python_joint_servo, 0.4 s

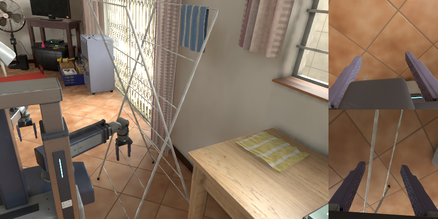R joints 69 5 5 -1 -90 -74, 197 -552 408, -1 0 -100, -9 100 0, 64. L joints -19 120 120 0 -90 19, 654 -42 409, 0 0 -100, 0 -100 0, 80. Torso joints 157. Camera -990 -148 1343, 78 -45 -43, -47 -88 5
right.servo_j([1.198, 0.005, 0.005, -0.009, -1.570, -1.288])
right.gripper.move(0.064)
left.servo_j([-0.336, 0.120, 0.120, 0.000, -1.570, 0.336])
left.gripper.move(0.080)
torso.move(0.157)

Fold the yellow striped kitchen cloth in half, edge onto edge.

right.servo_j([0.961, 0.005, 0.005, 0.000, -1.571, -1.142])
right.gripper.move(0.080)
